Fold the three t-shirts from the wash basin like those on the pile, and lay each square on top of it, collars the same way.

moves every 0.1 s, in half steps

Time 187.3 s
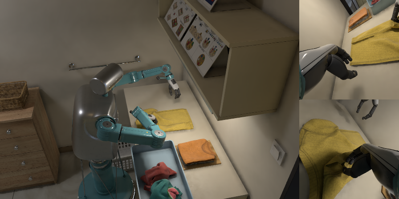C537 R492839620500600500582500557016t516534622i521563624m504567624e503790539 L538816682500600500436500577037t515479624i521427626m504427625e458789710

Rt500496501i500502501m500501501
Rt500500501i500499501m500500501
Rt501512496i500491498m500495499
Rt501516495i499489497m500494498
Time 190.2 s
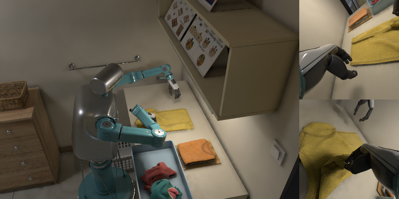C537 R491834618500600500582500557000t515543622i521556625m504555624e503787537 L538816682500600500436500577037t515479624i521427626m504427625e458789710

R498470484m501497499
R494472479
R496472474
R496472474
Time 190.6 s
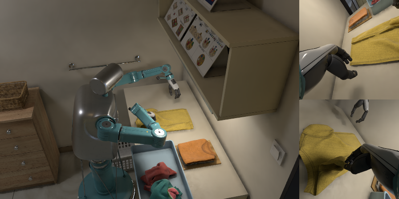C537 R491828614500600501582499557000t515543622i521555625m505555624e504783534 L538816682500600500436500577037t515479624i521427626m504427625e458789710

R497474475
R496474480
R494474481
R495474483
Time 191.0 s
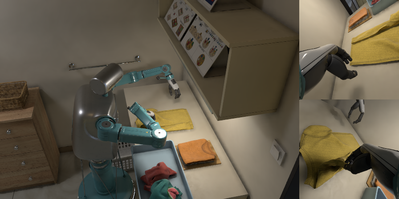C537 R490822609501600501582499557000t515543622i521555625m505555624e504780530 L538816682500600500436500577037t515479624i521427626m504427625e458789710

R496476484
R496482489
hold
hold
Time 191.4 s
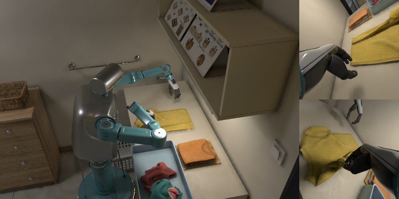C537 R489818607500600500582499557000t515543622i521555625m505555624e504778529 L538816682500600500436500577037t515479624i521427626m504427625e458789710

hold
R498494490498490501500
R497488482498482501500e496484463
R494486481500478500500
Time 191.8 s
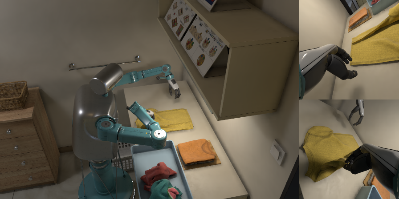C537 R489817605500600500578500562000t515543622i521555625m505555624e504777525 L538816682500600500436500577037t515479624i521427626m504427625e458789710

R494490485500476500500
R494496500501480502500 L500502500
R493500516501486502500
R492506527500488500500
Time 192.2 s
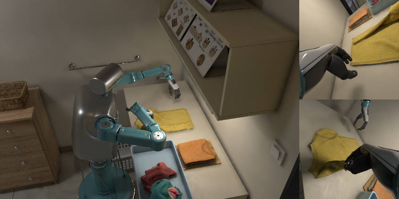C537 R487816605500600500568500573000t515543622i521555625m505555624e503776521 L538816682500600500436500577037t515479624i521427626m504427625e458789710

R493508531500490500500
R494510533500490500500
R491512532500488500500t502513495
R492514529500490500500
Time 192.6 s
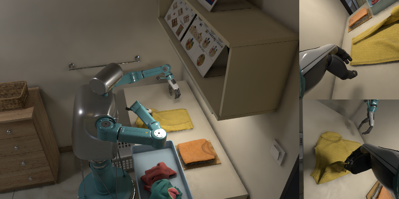C537 R486818611500600499563500578000t515543622i521555625m505555624e504778527 L538816682500600500436500577037t515479624i521427626m504427625e458789710

R492514529500490500500
R494516528500490500500i499488495
R496520527500490500500
R498520527502490499500
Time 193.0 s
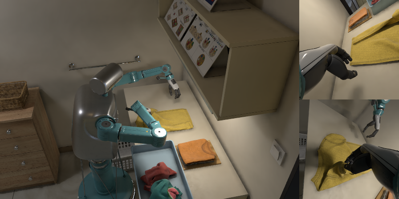C537 R484822618500600499556501583000t515543623i521555625m505555624e504780532 L538816682500600500436500577037t515479624i521427626m504427625e458789710

R498520527502492499500
R495522526500490500500e500506517
R497524525500490500500
R499524524500492500500
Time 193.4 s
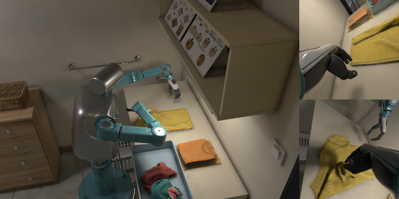C537 R484826623500600499551500586000t515543623i521555625m505555624e504782536 L538816682500600500436500577037t515479624i521427626m504427625e458789710

R499528524501492502500
R501530523503492501500
R498534522502492499500
R497534520500492500500
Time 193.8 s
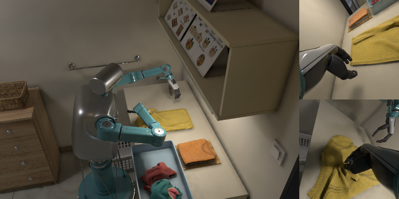C537 R484833628500600500545500589000t515543623i521555625m505555624e503786539 L538816682500600500436500577037t515479624i521427626m504427625e458789710

R497532519500492500500
R498520512
hold
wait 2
R501500502
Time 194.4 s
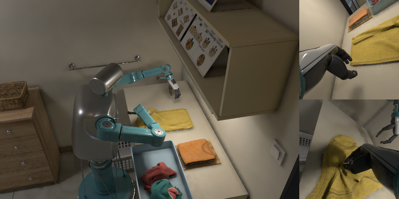C537 R483837630500600500543500590000t515543623i521555625m505555624e503789541 L538816682500600500436500577037t515479624i521427626m504427625e458789710

Rt501509497i499491497m500498500
R500498504t500498500i499499499m500503501
R502498506t500492502i500503500m500504501
R502498506t500487502i500508500m500508501
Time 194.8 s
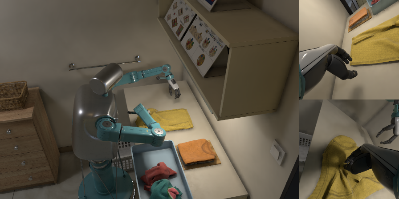C537 R484837631500600500543500590000t515541623i521556625m505557625e503788541 L538816682500600500436500577037t515479624i521427626m504427625e458789710

R503498507t500491501i500505500m500503500
R501496508t500491500i500507500m500506500
R501494508t500498500i500501500m500501500
R502492510t500495500i500504500m500505500
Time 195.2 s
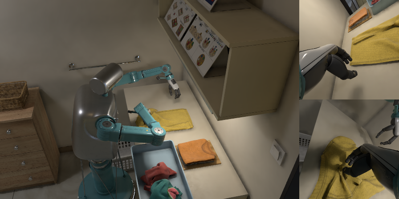C537 R484836633500600500543500590018t515530624i521563625m504563625e503788543 L538816682500600500436500577037t515479624i521427626m504427625e458789710

R502490514t500498500
R502484521500496500500t500496500i500504500m500504500
R502476527500490500500t500498500
R500470532500488500500t500497500i500503500m500503500
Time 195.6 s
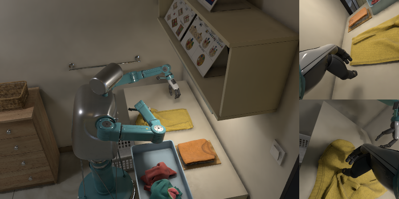C537 R484833637500600500540500592025t515527624i521567625m504567625e503786546 L538816682500600500436500577037t515479624i521427626m504427625e458789710

R502470536500488500500e503472529
R502472538502488499500t500497500i500503500m500503500
R506474541502488499500t500497500
R509482548500486500500
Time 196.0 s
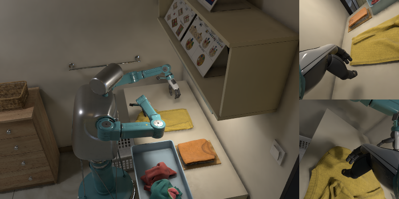C537 R485827645500600500532500595031t515524624i521570625m504570625e503781552 L538816682500600500436500577037t515479624i521427626m504427625e458789710

R508492557500482500500i500501500m500501500
R509500561500478500500i500501500m500501500
R510504563502478499500t500499500i500501500m500501500
R508504563502478499500i500501500m500501500
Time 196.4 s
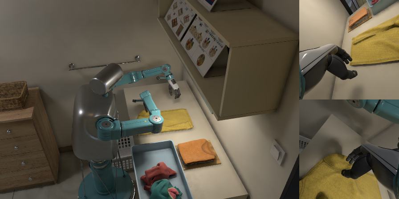C537 R487826655500600499519501598033t515523624i521571625m504571625e500780562 L538816682500600500436500577037t515479624i521427626m504427625e458789710

R506504562502478499500t500498500i500501500m500501500
R507504560502480499500
R508508553502482499500
R507514538500488500500
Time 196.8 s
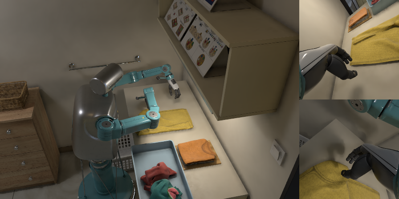C537 R488827668500600500504500600035t515521624i521572625m504572625e495781573 L538816682500600500436500577037t515479624i521427626m504427625e458789710

R503520523500494500500
R500526511
R498530505e495508504
R499530503
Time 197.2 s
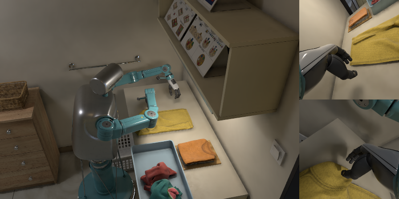C537 R489832673500600500500500600036t514521624i521572625m504572625e493783577 L538816682500600500436500577037t515479624i521427626m504427625e458789710

R501528502
R500528500
R500526500
R501516502
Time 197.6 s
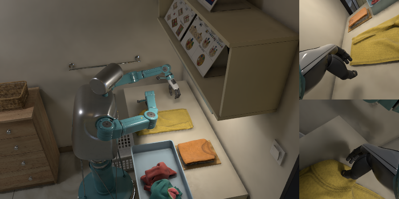C537 R489838673500600500500500600036t514521624i521572625m504572625e492786577 L538816682500600500436500577037t515479624i521427626m504427625e458789710

L500500500
R500502500
hold
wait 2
R499504498
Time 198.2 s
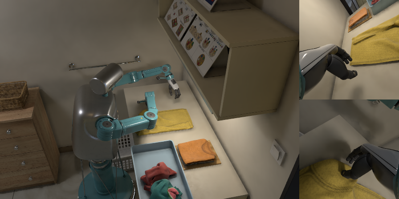C537 R489839673500600500500500600036t514521624i521572625m504572625e492787577 L538816682500600500436500577037t515479624i521427626m504427625e458789710

R499508498
R499510498
R499508498
R501506497
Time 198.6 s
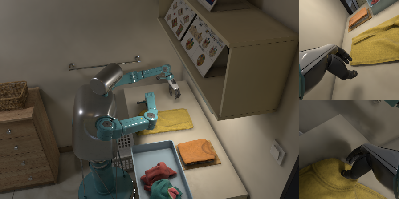C537 R488841673500600500500500600036t514521624i521572625m504572625e491788577 L538816682500600500436500577037t515479624i521427626m504427625e458789710

hold
R500500500t501500500
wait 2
R499500498
Rt500504500i500497500m500499500
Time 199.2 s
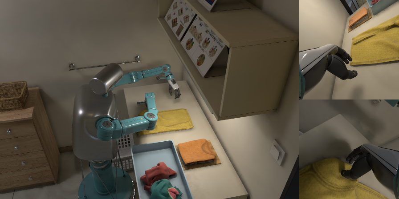C537 R488841672500600500500500600036t515521624i521572625m504572625e492788576 L538816682500600500436500577037t515479624i521427626m504427625e458789710

R501500497t500502500i500498500m500498500
R501500497t500504500i500495500m500495500
R501500497t500504500i500495500m500495500
R501500497t500506500m500495500
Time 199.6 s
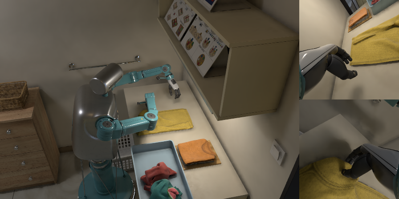C537 R489841672500600500500500600027t515525624i521567625m504568625e492788576 L538816682500600500436500577037t515479624i521427626m504427625e458789710

Rt500503500i500495500m500495500
R499502498t500505500i500495500m500495500
Ri500495500m500495500
Ri500495500m500495500
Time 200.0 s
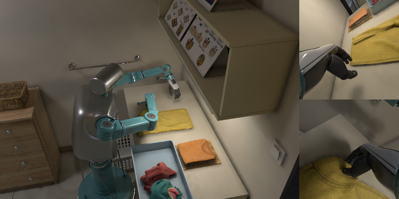C537 R489841671500600500500500600017t515530624i521562625m504562625e492788575 L538816682500600500436500577037t515479624i521427626m504427625e458789710

R502500499t500504500i500496500m500495500
Rt500504500i500495500m500495500
Rt500504500i500495500m500495500
R499502498t500504500i500495500m500495500
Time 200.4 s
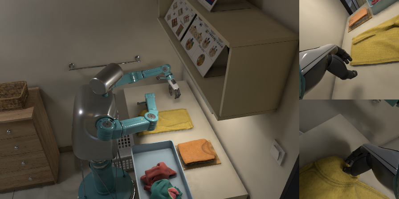C537 R489841671500600500500500600008t515534624i521556626m504556626e492788575 L538816682500600500436500577037t515479624i521427626m504427625e458789710

Rt500505500i500494500m500495500
Rt500505500i500494500m500494500
Rt500505500i500493499m500494500
Rt500507499m500494499
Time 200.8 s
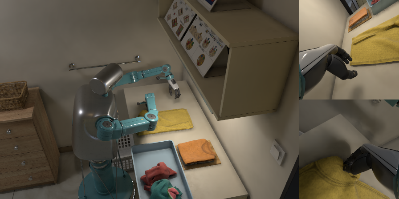C537 R489841671500600500500500600000t515536625i521551626m504551626e492788575 L538816682500600500436500577037t515479624i521427626m504427625e458789710

Rt500506498i499495498m500498498
Rt501513496i499491497m500496497
Rt502518494i498487495m500494497
Rt502520493i498486494m500493497
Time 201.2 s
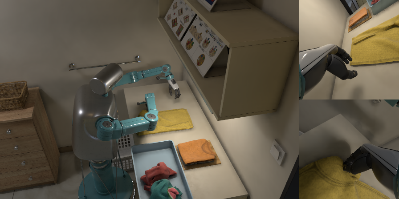C537 R489841671500600500500500600000t515536625i521550626m504549626e492788575 L538816682500600500436500577037t515479624i521427626m504427625e458789710

hold
hold
R501492497
R500482496
R501476493
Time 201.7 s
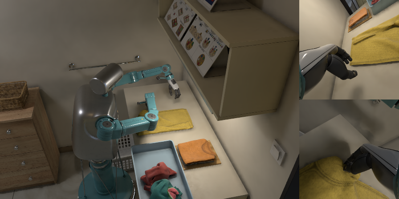C537 R489839671500600500500500600000t514537625i520551626m503549626e493787575 L538816682500600500436500577037t515479624i521427626m504427625e458789710

R503476490
R503478490
R502478488
R501478487
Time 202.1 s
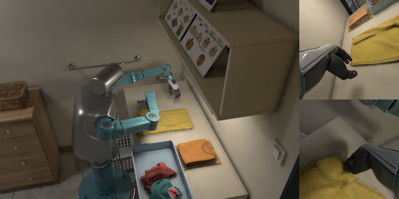C537 R489835669500600500500500600000t514537625i520551626m503549626e495785572 L538816682500600500436500577037t515479624i521427626m504427625e458789710

R502478484
R503478486
R503478486
R501486491
